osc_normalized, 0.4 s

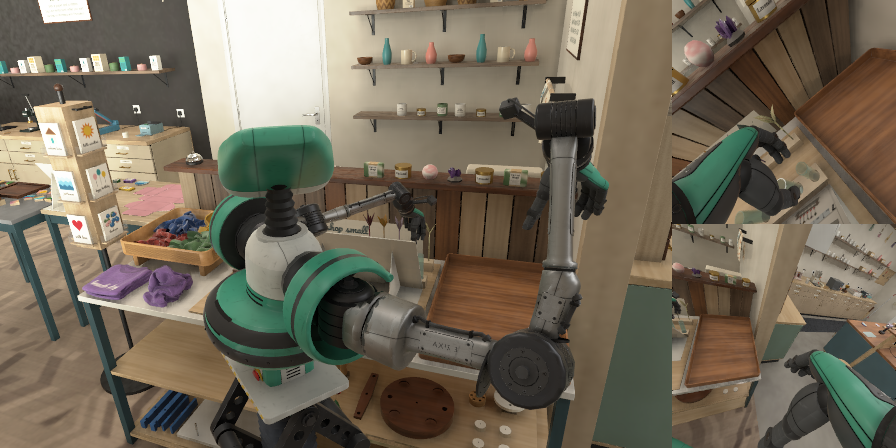R 362 -343 604, -1 26 -97, 100 0 -1, 96, tips 15 -12 123, 21 106 124, 4 106 125, -13 107 122, -28 104 102. L 678 353 203, -2 -12 -99, -87 -49 8, 40, tips 15 -19 124, 24 -75 125, 6 -74 125, -10 -40 66, -21 -39 60. Base. Camera -322 -779 924, 47 79 -40, 85 -53 -5

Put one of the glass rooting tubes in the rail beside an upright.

[0.000, 0.000, 0.000, 0.000, 0.000, 0.000, -1.00, 0.000, 0.000, 0.000, 0.000, 0.000, 0.000, 0.000, 0.000, 0.000, 0.000, 0.000, 0.000, 0.000, 0.000, 0.000, 0.077, 0.001, -0.230, 0.156, -0.024, -0.143, 0.20, 0.000, 0.000, 0.000, 0.000, 0.000, 0.000, 0.000, -0.005, -0.002, 0.000, 0.000, 0.000, 0.000, 0.000, 0.000, 0.000, 0.000, 0.000]
